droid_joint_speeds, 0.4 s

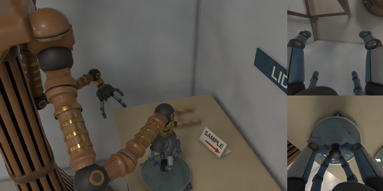R joints 104 57 -113 126 50 -93 131, 412 -444 901, 0 0 -100, -23 -97 0, 39, tips 0 -28 179, 29 1 179, -1 30 179, -30 0 179. L joints 9 -13 10 104 14 -75 6, 503 346 702, 33 -10 -94, -85 -45 -25, 195, tips 0 110 179, 110 0 179, 0 -110 179, -110 0 179. Torso joints 469. Base. Camera -99 -1219 1911, 39 72 -57, 86 -50 -5

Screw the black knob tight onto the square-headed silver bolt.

[-0.23, 0.47, -0.20, 0.02, 0.21, 0.46, -1.68, 0.74, 0.000, -0.012, 0.000, 0.014, -0.003, 0.000, -0.001, 0.010, 0.001, -0.009, 0.000, 0.000, 0.00, 0.00, 0.00, 0.00, 0.00, 0.00, 0.00, 0.00, 0.000, 0.000, 0.000, 0.000, 0.000, 0.000, 0.000, 0.000, 0.000, 0.000, 0.000, 0.000, 0.000, 0.000, 0.000, 0.000]
